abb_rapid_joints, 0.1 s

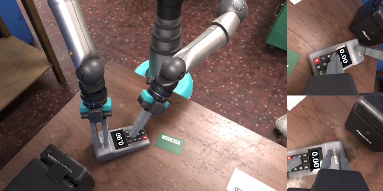R joints -65 139 19 84 100 -22 43, 522 -346 67, 41 -5 -91, -11 -99 0, 16. L joints 65 -9 -86 53 -121 37 -114, 508 -249 56, 38 -59 -71, -12 -80 59, 0. Torso joints 180. Camera 845 -291 732, -56 12 -82, 21 98 0
T_ROB_R: MoveAbsJ [-65.4,138.7,19.1,84.4,99.9,-21.8,43.3], vmax, fine, tool0;
T_ROB_R: g_MoveTo 16.3;
T_ROB_L: MoveAbsJ [64.5,-8.7,-85.7,52.6,-121.2,37.0,-113.6], vmax, fine, tool0;
T_ROB_L: g_MoveTo 0.0;
Set_torso [179.7];

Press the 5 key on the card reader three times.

T_ROB_R: MoveAbsJ [-66.6,138.8,19.6,83.6,100.4,-21.6,42.7], vmax, fine, tool0;
T_ROB_L: MoveAbsJ [63.5,-9.7,-86.1,50.2,-120.7,35.4,-115.1], vmax, fine, tool0;
T_ROB_L: g_MoveTo 1.3;
